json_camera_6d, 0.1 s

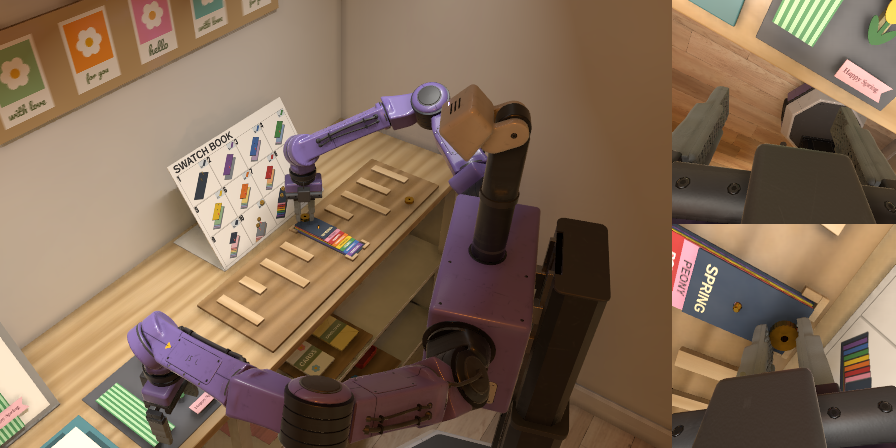R -84 -24 1729, 1 76 64, -100 5 -5, 25. L -291 348 1180, 0 76 65, 28 -62 73, 94. Camera 1150, 0 -76 -65
{"right": {"position": [-0.084, -0.024, 1.729], "rotation": [0.068, 0.642, -0.763, -0.998, 0.048, -0.048], "gripper": 0.025}, "left": {"position": [-0.291, 0.348, 1.180], "rotation": [-0.959, -0.179, 0.218, 0.282, -0.621, 0.731], "gripper": 0.094}}

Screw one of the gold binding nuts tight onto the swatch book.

{"right": {"position": [-0.084, -0.024, 1.729], "rotation": [-0.569, 0.531, -0.628, -0.823, -0.364, 0.437], "gripper": 0.000}, "left": {"position": [-0.292, 0.348, 1.180], "rotation": [-0.959, -0.179, 0.218, 0.282, -0.621, 0.731], "gripper": 0.094}}
